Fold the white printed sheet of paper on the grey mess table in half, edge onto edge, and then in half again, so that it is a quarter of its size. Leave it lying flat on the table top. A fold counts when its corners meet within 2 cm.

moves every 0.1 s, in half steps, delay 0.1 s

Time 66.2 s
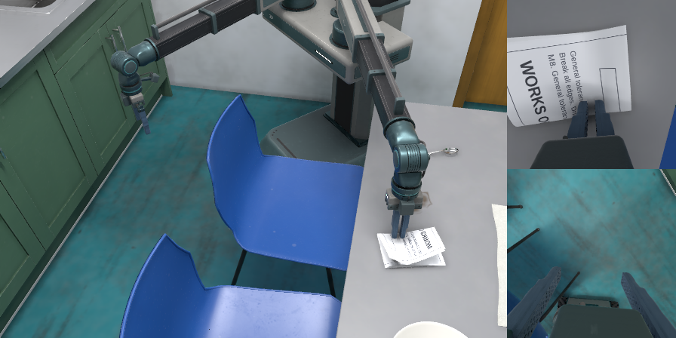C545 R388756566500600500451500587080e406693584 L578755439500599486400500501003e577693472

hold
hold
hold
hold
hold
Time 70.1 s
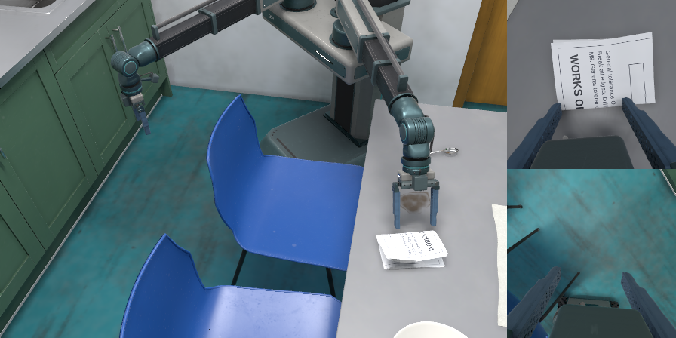C545 R388756566500600500451500587080e406693584 L588749441502587451400500496080e584693497

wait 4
L500500502504500501460
L500506500510500501460
L500510498514500502460
L502512498518500501500
L502514500520500501500
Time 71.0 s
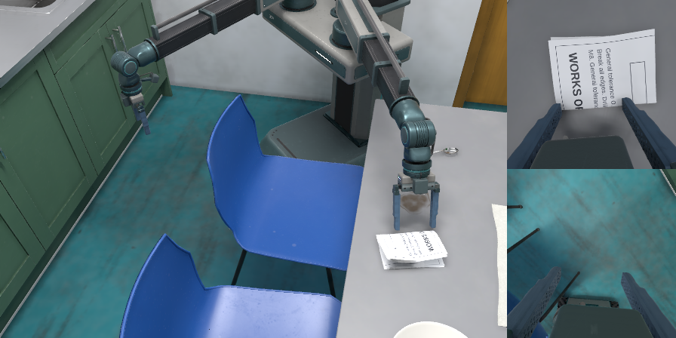C545 R388756566500600500451500587080e406693584 L588750441502590457400500496080e584693493

L500512500522500501460
L500510500522500501460
L502508502522500501471
L502506502520500501500
L502504502520500501500
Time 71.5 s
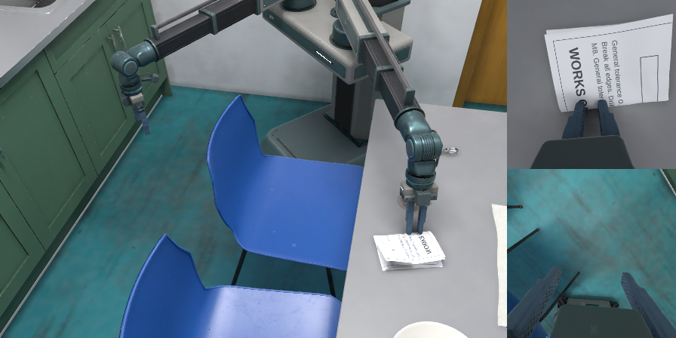C545 R388756566500600500451500587080e406693584 L588754441501597475400500496010e585693482

L500502502518500501497
L500500502512500500500
L498498502506500501507
hold
hold
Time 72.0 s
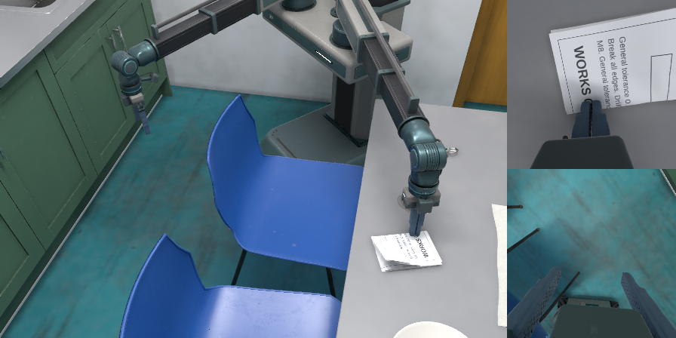C545 R388756566500600500451500587080e406693584 L588756441501599487400500496002e586693474

hold
hold
hold
hold
hold
L502498502500500500540
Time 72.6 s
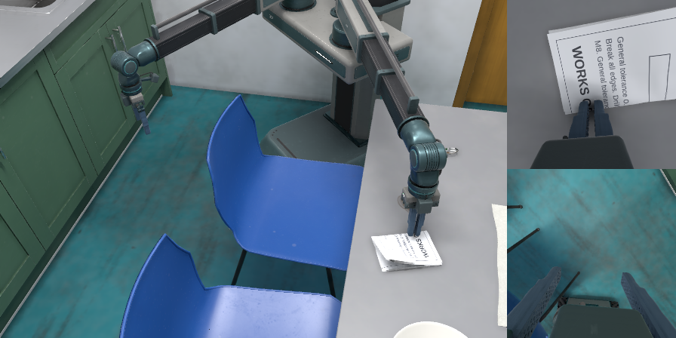C545 R388756566500600500451500587080e406693584 L588756441501599487400500496006e585693473

L502498502500500500540
L504498501500500500537
hold
hold
hold
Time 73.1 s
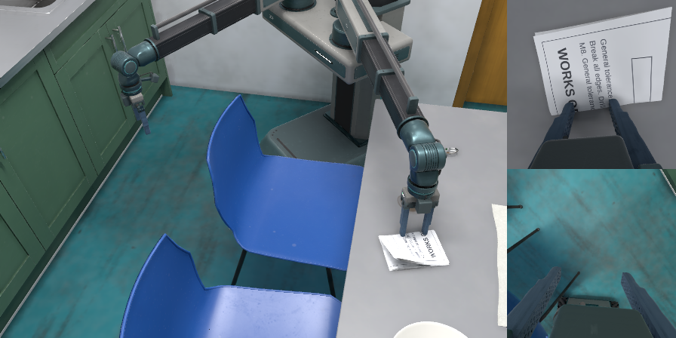C545 R388756566500600500451500587080e406693584 L588756441501599488400501496045e585693473

hold
hold
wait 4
L502496500496500501500
L502494500488500500500
L504490501478500497500
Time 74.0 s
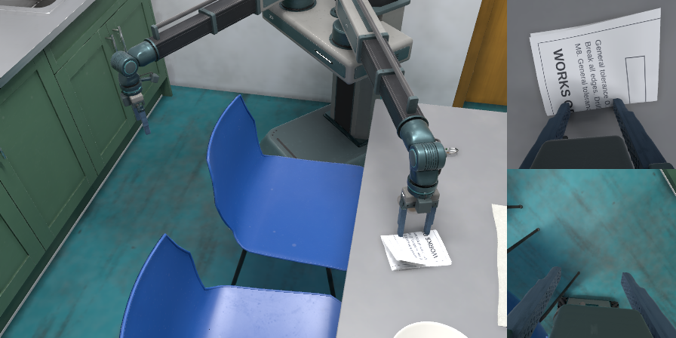C545 R388756566500600500451500587080e406693584 L588756441501599486400500496057e585693474

L502480500468500495500
L496472501462500495500
L491466505462498496500
L483464506464496497500
L473462506468494499500
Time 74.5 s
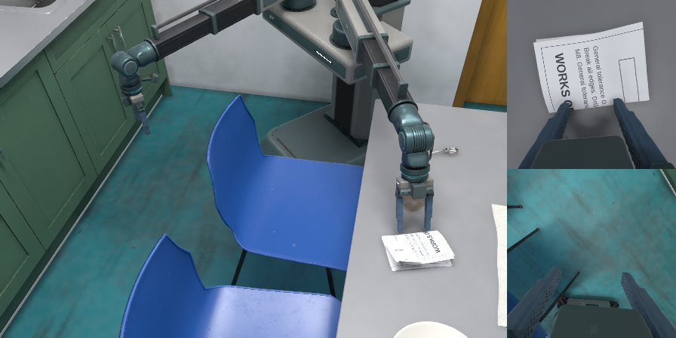C545 R388756566500600500451500587080e406693584 L587751441505591459400503494058e583693490

L465462507468494499500
L465458507469494502500
L467460505472494500500
L475466506478496501500
L485478504486498500500
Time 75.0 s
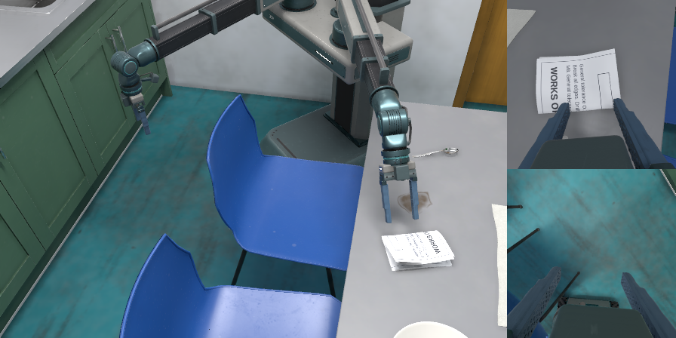C545 R388756566500600500451500587080e406693584 L578742442508577437401501488058e574693506

L493488503
hold
hold
hold
L510504501504500501460
L520512501512500502460
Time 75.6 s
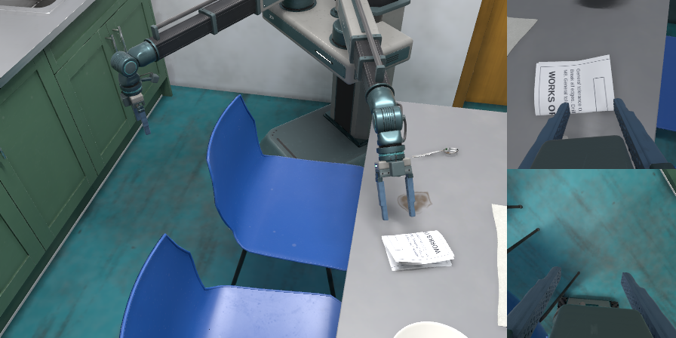C545 R388756566500600500451500587080e406693584 L577740442508574434401500488058e571693509

L528520500518500503460
L534526501522500503500
L538528500526500504500
L540526500526500504465
L536524499526502504500
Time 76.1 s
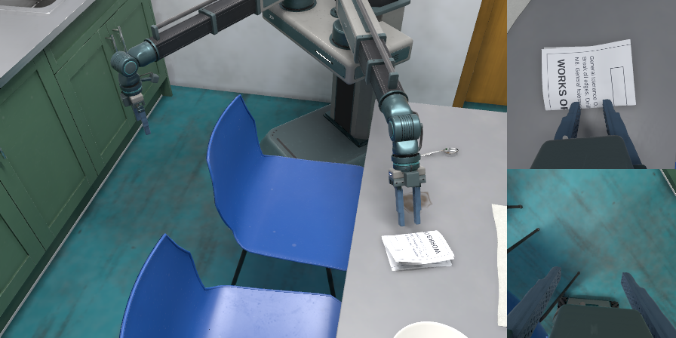C545 R388756566500600500451500587080e406693584 L585747441506585448401500488022e579693500

L532522501526500504500
L520520501528500502500
L510518501530500502500
L504516501530500504500
L502512500530500504500
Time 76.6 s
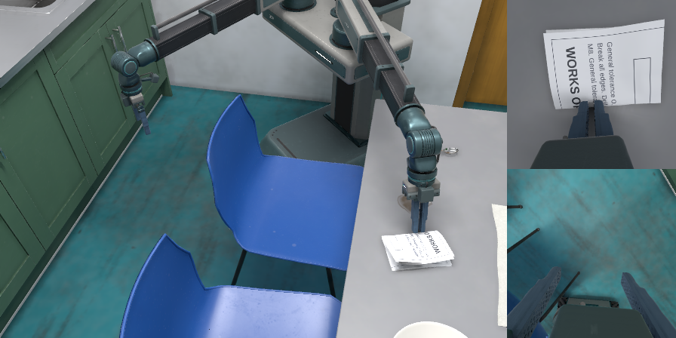C545 R388756566500600500451500587080e406693584 L591754441503596474401500488007e586693482

L500508500530500502500
L498506500530500502500
L500502500524500503500
L500502500518500503500
L500500500510500501500
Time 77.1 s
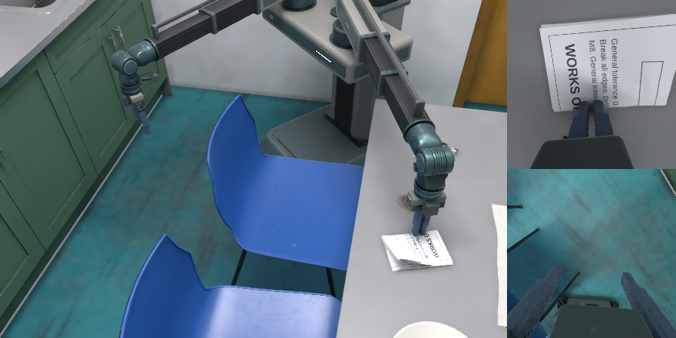C545 R388756566500600500451500587080e406693584 L591756441500600495401500488007e588693470

hold
hold
L500500500500500500540
L500500500502500500540
L500500500502500500540
L500500500500500500540
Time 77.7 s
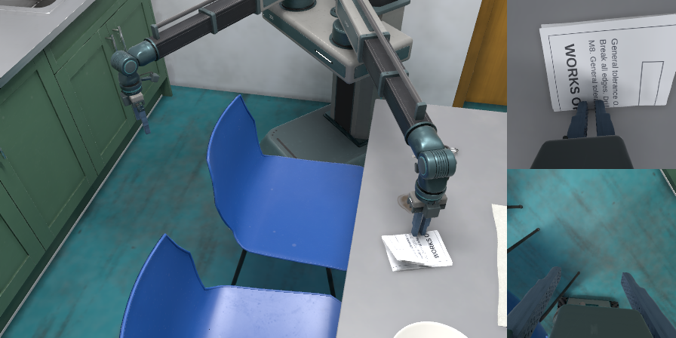C545 R388756566500600500451500587080e406693584 L591756441500600498401500488017e588693467

L498500500500500500540
L494500499500500500540
L494500499500500500536
hold
hold
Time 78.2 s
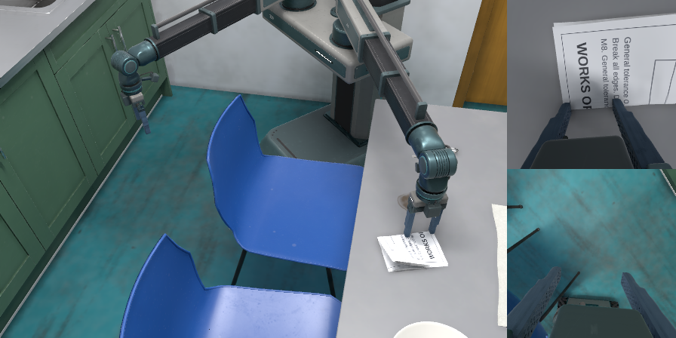C545 R388756566500600500451500587080e406693584 L591756441500600498401500488062e589693467

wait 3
L496500499
L496500499500502498500
hold
hold
L498500500492500497500
L498498500482500495500
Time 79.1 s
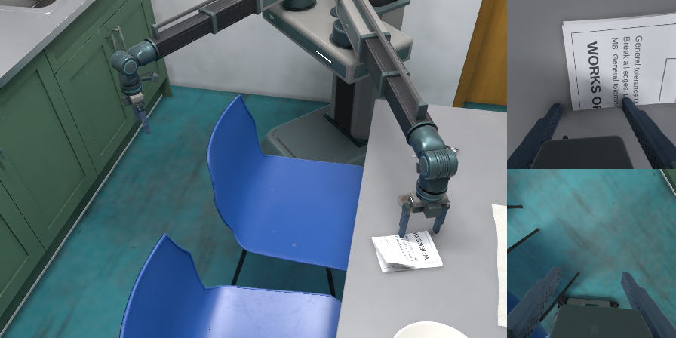C545 R388756566500600500451500587080e406693584 L591756441499600498401499488080e589693467

L498494500471502494500
L496486499462500495500
L498476500456500494500
L498466502456500494500
L485462506460500494500
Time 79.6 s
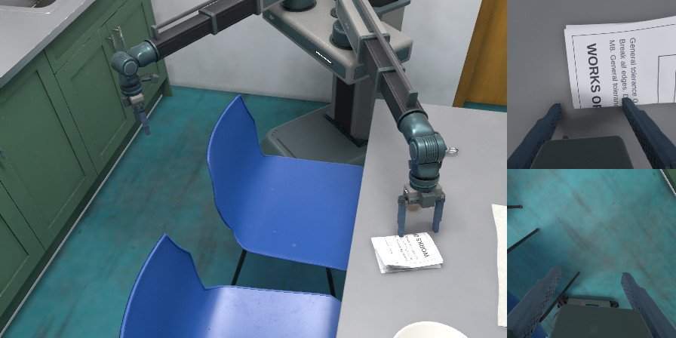C545 R388757566500600500451500587080e406694584 L591754441503596472401500488080e586694483

L471460508464500497500
L462460509466500497500
L463458507468500495500
L469462506474500496500
L477470505480500499500
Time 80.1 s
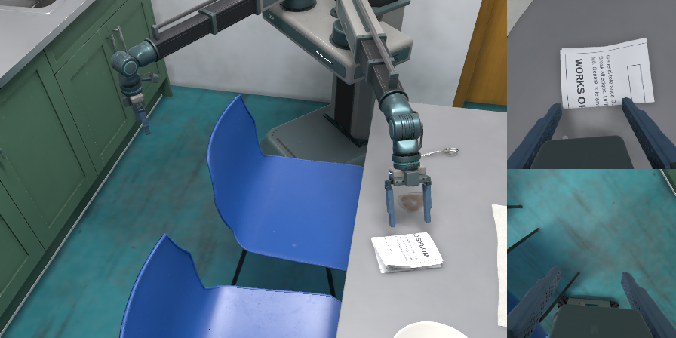C545 R388756566500600500451500587080e406693584 L583745442507582443401500488080e578693502

L487482504490500501500
hold
hold
hold
L494504499506500501460
L484514496512500502460
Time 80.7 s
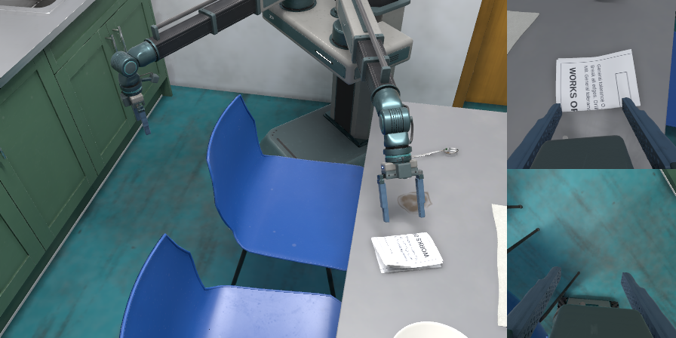C545 R388756566500600500451500587080e406693584 L580742442507577436401500488080e575693507

L475524490520502501460
L469530489528502502460
L465530489530502504460
L467528491530500504460
L480524495532500505469
